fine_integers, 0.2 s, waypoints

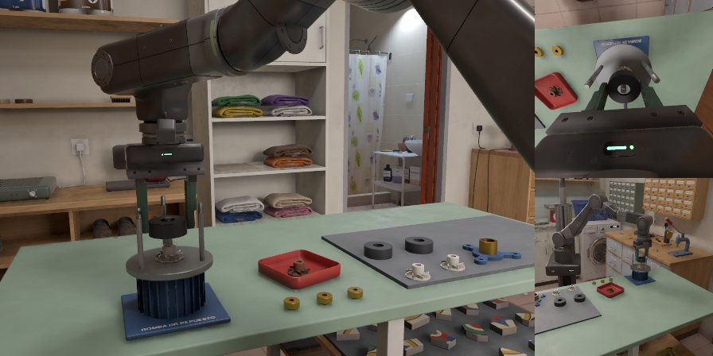R 503 512 146, 0 0 -100, -35 94 0, 57. Camera -165 350 318, 99 1 -16, 1 -100 -1
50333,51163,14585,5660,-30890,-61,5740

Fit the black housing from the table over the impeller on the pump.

50334,51090,13284,5660,-30897,-72,5261
